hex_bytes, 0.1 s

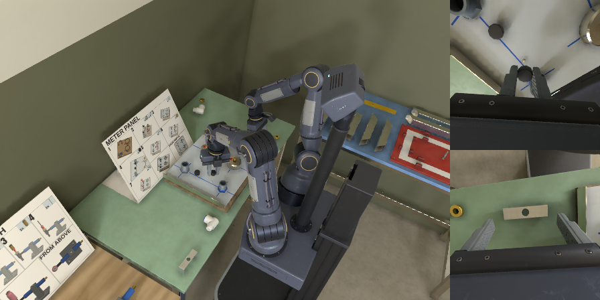R 285 1218 1303, 26 95 -17, -53 0 -85, 102. L 70 1179 1053, 0 100 0, 96 0 29, 23. Base. Camera 1296, 7 70 71, 99 -10 0

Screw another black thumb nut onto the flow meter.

80080080080080080012B8037FA824800800800FFF800800800
